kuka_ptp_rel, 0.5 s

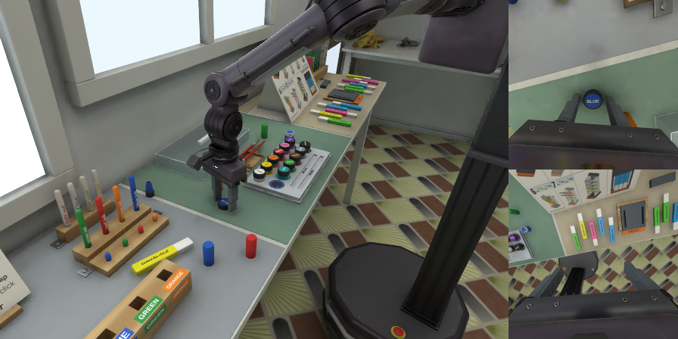R joints 140 42 -121 121 -77 33 156, 406 -178 357, 0 0 -100, 11 -99 0, 110. L joints 80 79 -120 74 -51 8 -8, 362 580 17, -1 0 -100, 99 -12 -1, 48. Torso joints 801. Base. Camera -118 1073 529, 53 -67 -52, -77 -64 4

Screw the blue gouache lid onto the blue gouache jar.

R: PTP_REL {A1 -0.05, A2 -0.07, A3 -0.02, A4 -0.11, A5 0.02, A6 0.00, A7 -0.05}
L: PTP_REL {A1 -0.72, A2 -0.42, A3 -0.13, A4 -0.54, A5 0.89, A6 0.55, A7 0.14}
L: GRIP(23.6)
